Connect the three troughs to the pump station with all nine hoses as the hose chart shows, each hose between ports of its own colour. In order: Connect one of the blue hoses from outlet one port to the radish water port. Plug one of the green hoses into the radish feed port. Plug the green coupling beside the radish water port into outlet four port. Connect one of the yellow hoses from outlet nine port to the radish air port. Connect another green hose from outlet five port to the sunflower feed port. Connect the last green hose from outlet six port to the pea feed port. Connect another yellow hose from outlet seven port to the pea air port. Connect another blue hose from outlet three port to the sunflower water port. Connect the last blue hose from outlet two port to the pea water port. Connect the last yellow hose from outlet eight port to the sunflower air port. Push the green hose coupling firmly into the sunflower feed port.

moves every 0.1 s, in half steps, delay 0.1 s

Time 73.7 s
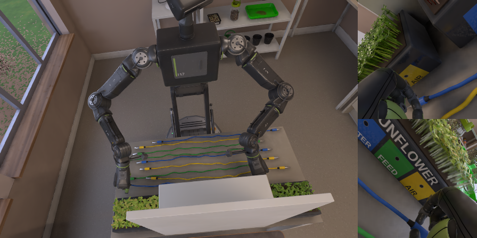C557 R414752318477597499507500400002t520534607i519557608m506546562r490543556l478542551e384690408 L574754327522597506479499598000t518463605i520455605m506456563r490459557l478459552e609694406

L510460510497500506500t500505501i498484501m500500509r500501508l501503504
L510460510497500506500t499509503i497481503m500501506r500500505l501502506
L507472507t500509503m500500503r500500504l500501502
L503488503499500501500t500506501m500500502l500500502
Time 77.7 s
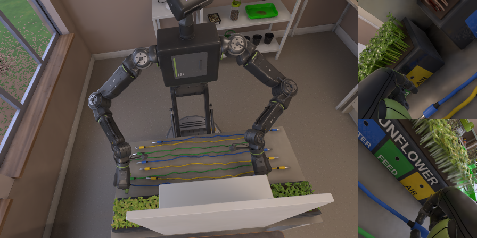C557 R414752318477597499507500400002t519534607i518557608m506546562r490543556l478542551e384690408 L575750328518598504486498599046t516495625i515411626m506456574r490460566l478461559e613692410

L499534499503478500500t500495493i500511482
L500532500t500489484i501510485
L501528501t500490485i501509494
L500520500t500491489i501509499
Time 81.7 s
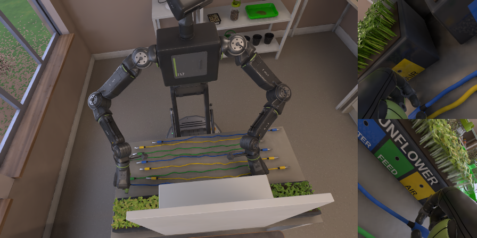C557 R414752318477597499507500400002t517534606i518557608m506546562r490543556l478542551e384690408 L575759327517598507474497596003t520468609i519445608m506455563r490457556l478458551e607697407

L503508503t498499497i499494499m500501507r500503506l501503505
Lt498505499i498489500m500501510r500501505l500502504
Lt498507500i498489500r500500504
Lt499507500i499493500m500500502r500500502l500500502
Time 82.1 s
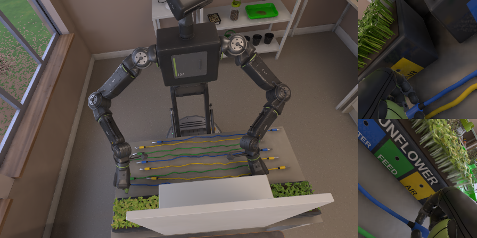C557 R414752318477597499507500400002t517534606i518557608m506546562r490543556l478542551e384690408 L575760327517598507474497596007t518468606i518437608m506457572r490460562l478460556e607697407

L501502504t499504500i500501500m500500501r500500504l501501504
Lt500497501i501504501
Lt500497501i501505500
Li500505500
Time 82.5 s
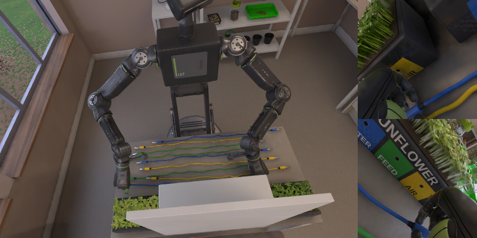C557 R414752318477597499507500400002t517534606i518557608m506546562r490543556l478542551e384690408 L575760327517598508474497596009t517470606i518436608m506457574r490460566l479461560e607697407

Lt500498501i500505500
Lt500498500i500505500
Lt500501501i501505500
Lt500502500i501505500
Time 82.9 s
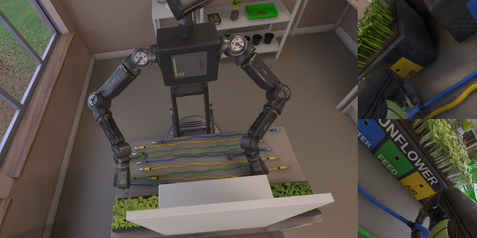C557 R414752318477597499507500400002t517534606i518557608m506546562r490543556l478542551e384690408 L574760327517598508474497596004t518468606i518442608m506457574r490459566l479461560e607697407

Lt500501500i500501499
L501494501t501489496i502509494m500500499r500500499l500499498
L500482503500502497500t502480491i503516488m500500497r500500497l501500497
L499468501500506494500t503475485i505521483l501500497
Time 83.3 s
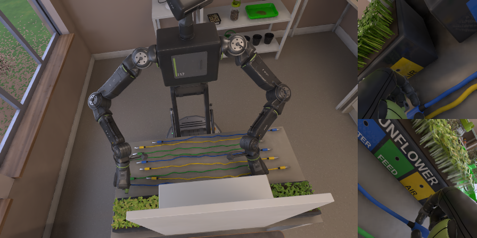C557 R414752318477597499507500400002t517534606i518557608m506546562r490543556l478542551e384690408 L575760327517598508474497596003t518468606i520444608m506457573r490459565l479461559e607697407

L496460501497512491500t503475484i504522483m500500497r500500497l501500497
L496468501497512491500t503475483i505523482m500500497r500500497
L499484501m500500497l500500498
Lt502475482m500500497r500500497l500500498
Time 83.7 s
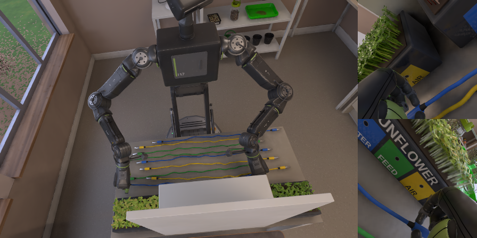C557 R414752318477597499507500400002t517534606i518557608m506546562r490543556l478542551e384690408 L574753327523597505480499598002t519467608i519444608m506457569r491460561l479461555e609695407

hold
Lm500500497r499500497l500499498
R503484506499494501500 L498482504499506499500
R505462509498486504500 L496460510499516496500m500500497r500499498l500499498e517476500
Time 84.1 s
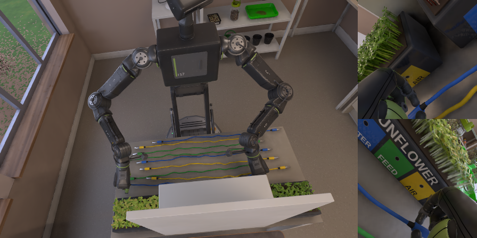C557 R414751318476597498507500400002t517534606i518557608m506546562r490543556l478542551e384690408 L574753327523597505481499598002t520467608i519444608m506457566r490460558l479460553e609695407

R508442514498478507500 L494438517499524493500
R512430519497472508500 L491426520500530492500
R515428522497468508500 L488424522500534492500i505522483m500499499r499499499l500499499
R518432525497466508500t501512494i503487491 L485426525497536491500
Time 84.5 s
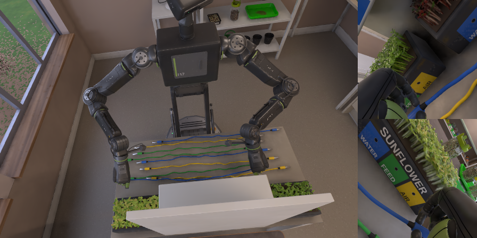C557 R416739321472596492525499403002t517534606i518557608m506546562r490543556l478542551e380684411 L572739330529596499500501600002t520467608i519444608m507457563r490459557l479460551e614688408

R518440527497466508500t501515493i503485490 L484432526497538491500
R519444529497466508500t502516492i504484489 L484434526499538490500t500475481m500499500r500498499
R523448530496466507500t502517491i504483488 L485438528499536490500
R525452532496466507500t502518490i504482487 L484442529499536493500
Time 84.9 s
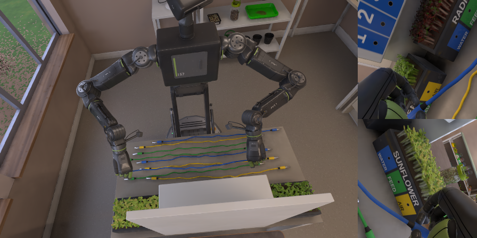C557 R420726326469593481549499413002t518534606i518557608m506546562r490543556l478542551e375676415 L569724335534593488528501596002t520467608i519444608m506455563r490457556l478459551e619681411

R529458530497468506500t502519489i504481486 L485444528497536494500
R535462528496466504500t502521488i505480485 L488446528497538494500e522464520
R539470526496466504500t503522487i505479484 L491450525497538494500e521464522
R543474525497466503500 L492452524499538496500e519466523
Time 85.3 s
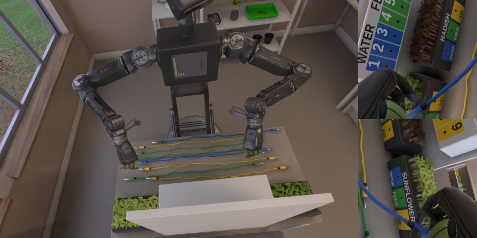C557 R426718332471591470570498428001t518535607i519557608m506546562r490543556l478542551e372670419 L566713340535591476554501584002t520467608i519444608m506455563r490457556l478459550e624674415

R552480523496466501500t502522486i505478483 L494452522499538496500
R556484521496466498500 L498456521497536497500
R560490520496466498500 L501458521499536499500
R567496519497464497500i505478482 L502460520499538499500
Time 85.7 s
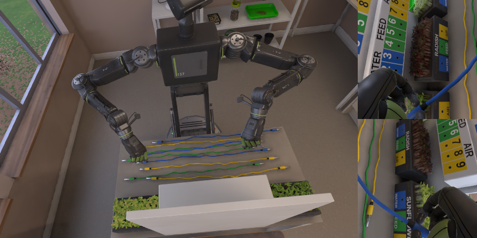C557 R438714336479590461586497448001t518535607i519557608m506546562r490543556l478542551e372669419 L564703344530589466575500566002t520467608i519444608m506455563r490457556l478459550e628668421

R577502515497464497500 L501464516500540500500
R586506509496466496500 L500466508500538500500
R596510505499468496500 L497470503500536500500
R602516500500470494500 L494476497501534501500
